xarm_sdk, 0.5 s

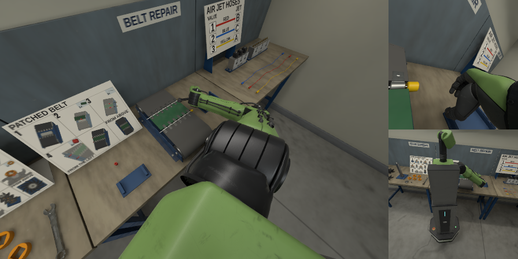R 461 -587 74, 24 -25 -94, 47 -82 33, 34, tips 15 22 125, 24 71 126, 6 71 125, -10 40 66. Base. Head -56 56. Camera 90 -59 667, 31 -46 -83, -83 -56 0
arm.set_servo_cartesian([461.1, -587.5, 74.3, 160.5, -4.3, 31.7])
arm.set_gripper_position(304)
arm.move_thumb(15.2, 22.0, 124.6)
arm.move_index(23.5, 71.5, 125.5)
arm.move_middle(6.0, 71.3, 124.9)
arm.move_ring(-9.8, 40.0, 66.0)
base.move(0.0, 0.0, 0.0)
head.move(-56.0, 56.2)

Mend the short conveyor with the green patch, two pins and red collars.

arm.set_servo_cartesian([437.3, -571.4, 80.7, 160.1, -4.3, 47.6])
arm.set_gripper_position(303)
arm.move_thumb(14.8, 22.8, 124.1)
arm.move_index(24.2, 70.8, 125.5)
arm.move_ring(-9.8, 40.8, 65.6)
